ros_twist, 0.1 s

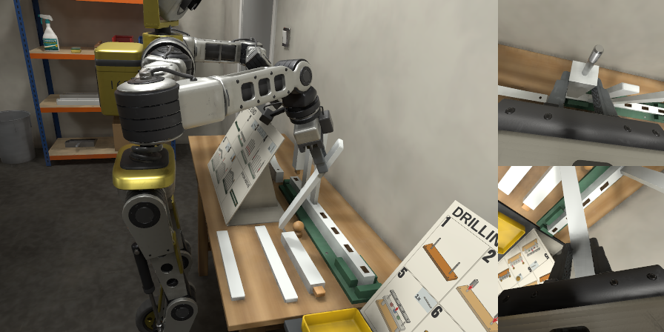R 367 -362 282, 46 8 -89, 34 90 26, 29. L 450 -2 277, 71 1 -71, 1 -100 0, 36. Base. Camera 43 -1019 588, 22 88 -41, 98 -21 5

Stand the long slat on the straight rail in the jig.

right_twist: {linear: {x: 0.086, y: 0.102, z: 0.047}, angular: {x: -0.36, y: -0.38, z: 0.37}}
right_gripper: {position: 0.019}
left_twist: {linear: {x: 0.000, y: 0.000, z: 0.000}, angular: {x: 0.00, y: 0.00, z: 0.00}}
left_gripper: {position: 0.026}
cmd_vel: {linear: {x: 0.000, y: 0.000}, angular: {z: 0.00}}
